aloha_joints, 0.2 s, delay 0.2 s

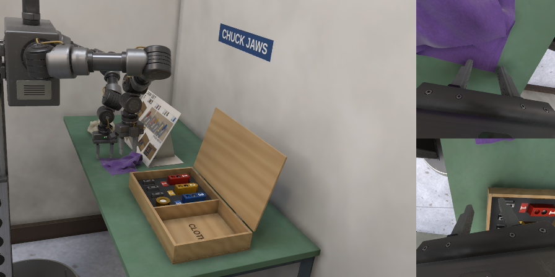R joints 98 22 -126 124 -57 -11 -99, 399 -180 171, 0 1 -100, 96 28 0, 50. L joints 72 12 -122 105 -59 -26 -91, 364 112 19, 1 0 -100, -100 3 -1, 50. Torso joints 923. Base. Camera -34 -1774 880, 42 84 -35, 91 -40 12
[1.265, 0.204, -2.134, 1.831, -1.026, -0.450, -1.583, 0.45, 1.718, 0.376, -2.203, 2.165, -0.999, -0.193, -1.736, 0.45, 0.923, 0.000, 0.000, 0.000]

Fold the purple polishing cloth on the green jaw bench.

[1.251, 0.201, -2.139, 1.812, -1.015, -0.455, -1.600, 0.45, 1.718, 0.376, -2.203, 2.165, -0.998, -0.193, -1.738, 0.45, 0.923, 0.000, 0.000, 0.001]
